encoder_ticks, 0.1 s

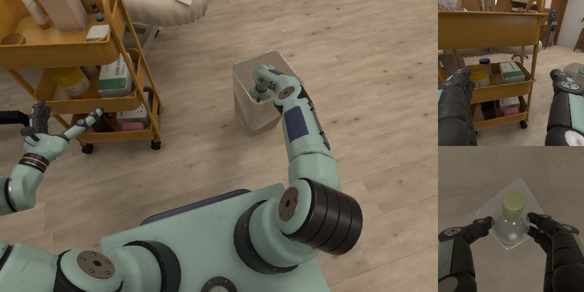R joints 33 96 30 28 134 -59 -45, 727 -455 102, 9 -6 -99, -53 -85 0, 63, tips 0 -45 176, 15 40 178, -15 41 178. L joints 35 32 -2 140 -35 -86 107, 577 293 575, 90 -41 -12, -41 -91 5, 152, tips 0 92 177, 15 -91 178, -15 -91 178. Torso joints 96. Camera 31 -19 1163, 44 -14 -89, -30 -96 0
2421,3146,2386,2368,3573,1374,1540,63,0,-45,176,15,40,178,-15,41,178,2452,2416,2022,3638,1645,1072,3261,152,0,92,177,15,-91,178,-15,-91,178,96

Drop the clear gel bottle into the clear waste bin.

2421,3146,2387,2368,3573,1373,1540,64,0,-45,176,15,40,178,-15,43,178,2452,2416,2022,3638,1645,1071,3261,152,0,92,177,15,-91,178,-15,-91,178,96
